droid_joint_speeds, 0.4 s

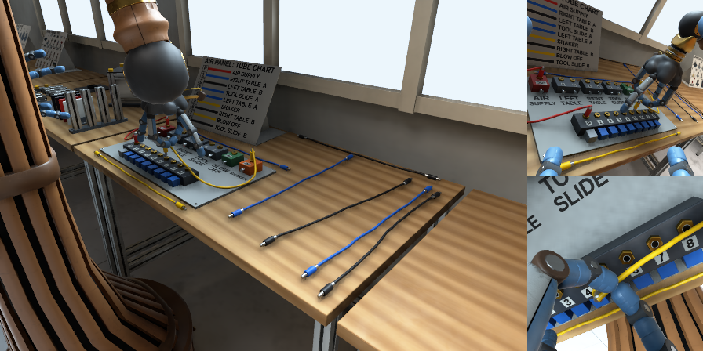R joints -91 -26 33 117 14 -94 -134, 311 -48 91, 0 0 -100, -96 -27 0, 0, tips 0 -10 166, 121 0 174, 0 9 166, -120 0 175. L joints 13 -56 33 98 126 -90 34, 122 297 244, 84 -55 2, -19 -26 95, 195, tips 0 110 179, 110 0 179, 0 -109 179, -109 0 179. Torso joints 622. Camera -220 -1006 505, 63 64 -44, 72 -70 0

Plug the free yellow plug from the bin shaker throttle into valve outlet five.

[0.00, 0.00, 0.00, 0.00, 0.00, 0.00, 0.00, 1.00, 0.000, 0.000, 0.000, 0.000, 0.000, 0.000, 0.000, 0.000, 0.000, 0.000, 0.000, 0.000, 0.00, 0.00, 0.00, 0.00, 0.00, 0.00, 0.00, 0.00, 0.000, 0.000, 0.000, 0.000, 0.000, 0.000, 0.000, 0.000, 0.000, 0.000, 0.000, 0.000, 0.000]
